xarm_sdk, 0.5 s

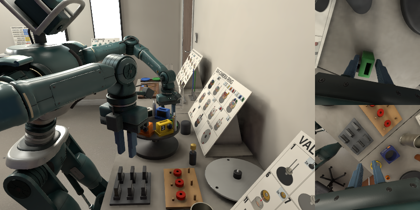R 347 -314 198, 0 0 -100, 87 -50 0, 24. L 485 223 40, 0 0 -100, -96 -28 0, 42. Base. Camera 424 -774 505, 1 93 -37, 100 -2 -2
right.set_servo_cartesian([346.5, -314.2, 198.3, -179.9, 0.0, 60.1])
right.set_gripper_position(186)
left.set_servo_cartesian([485.2, 223.0, 40.2, -179.9, 0.2, -73.9])
left.set_gripper_position(328)
base.move(0.0, 0.0, 0.0)

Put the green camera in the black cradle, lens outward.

right.set_servo_cartesian([346.5, -314.1, 198.3, -179.9, 0.0, 60.1])
left.set_servo_cartesian([485.3, 223.4, 33.7, -179.7, 0.1, -73.9])
left.set_gripper_position(150)
base.move(-0.2, 0.0, 0.0)
